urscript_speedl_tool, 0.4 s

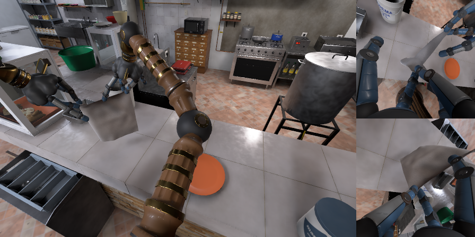R -263 402 695, -32 93 18, -70 -36 61, 0, tips 0 -4 181, 116 0 177, 4 11 181, -122 0 175. L -446 391 565, 38 81 44, 66 -57 48, 0, tips 0 9 183, 115 0 177, -6 -5 181, -116 0 177. Camera 771, 0 65 76, 100 1 0

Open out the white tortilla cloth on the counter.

speedl(in_tool([-0.038, 0.097, 0.054, 0.19, -0.20, -0.65]), a=5) # right
rq_move(255) # right
set_thumb([0.000, 0.000, 0.000]) # right
set_index([0.000, 0.000, 0.000]) # right
set_middle([0.000, 0.000, 0.000]) # right
set_ring([0.000, 0.000, 0.000]) # right
speedl(in_tool([-0.010, -0.007, 0.036, -0.06, -0.06, 0.02]), a=5) # left
rq_move(255) # left
set_thumb([0.000, 0.000, 0.000]) # left
set_index([0.000, 0.000, 0.000]) # left
set_middle([0.000, 0.000, 0.000]) # left
set_ring([0.000, 0.000, 0.000]) # left
